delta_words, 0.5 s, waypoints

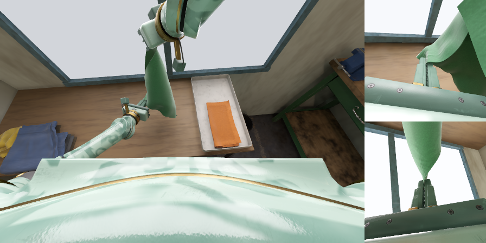R -88 259 396, -47 66 59, -78 0 -62, 2. L -188 575 398, 24 36 90, 97 0 -26, 2. Base. Head 0 64. Camera 1555, 0 90 44, 100 0 0

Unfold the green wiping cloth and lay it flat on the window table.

R right 28 down 6 away 6 ccw 7 tipleft 1 open 1 L left 9 up 11 near 4 tipnear 1 cw 20 close 2 B500500500
